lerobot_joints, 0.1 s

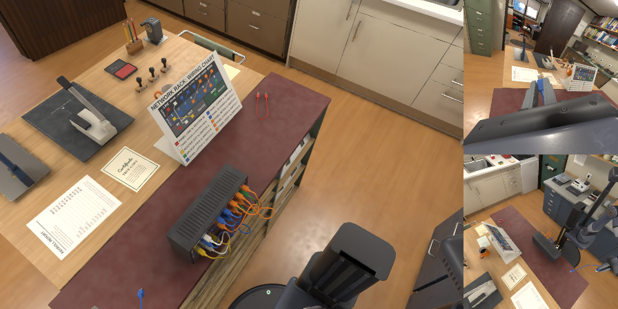R joints 31 16 90 100 -79 66, 305 -397 1254, -38 -90 -22, -77 18 61, 13. Torso joints 512. Base. Camera 228 -116 2005, -47 -33 -82, -57 82 0
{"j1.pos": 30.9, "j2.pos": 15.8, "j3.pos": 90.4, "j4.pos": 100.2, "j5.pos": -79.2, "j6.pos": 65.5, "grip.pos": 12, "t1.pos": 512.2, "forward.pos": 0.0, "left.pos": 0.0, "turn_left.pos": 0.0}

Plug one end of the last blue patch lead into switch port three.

{"j1.pos": 27.0, "j2.pos": 12.7, "j3.pos": 94.4, "j4.pos": 98.7, "j5.pos": -78.1, "j6.pos": 62.5, "grip.pos": 0, "t1.pos": 512.2, "forward.pos": 0.1, "left.pos": 0.0, "turn_left.pos": 0.0}
